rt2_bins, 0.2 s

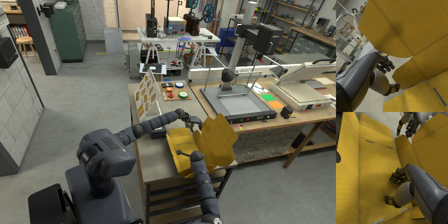R 598 70 877, 1 0 -100, 81 59 1, 44, tips 15 17 124, 21 76 125, 4 76 125, -12 76 122, -28 79 110. L 791 266 910, 22 -9 -97, -92 32 -24, 42, tips 15 -18 124, 21 -75 125, 4 -76 125, -12 -76 122, -27 -78 109. Base. Camera 12 -384 1860, 47 62 -63, 83 -56 8

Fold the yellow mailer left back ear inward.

0 128 128 128 128 128 128 134 128 128 128 128 128 128 128 128 128 128 128 128 128 128 128 120 131 124 128 128 128 142 128 128 128 128 128 128 128 128 128 128 128 128 128 128 128 128 128 128
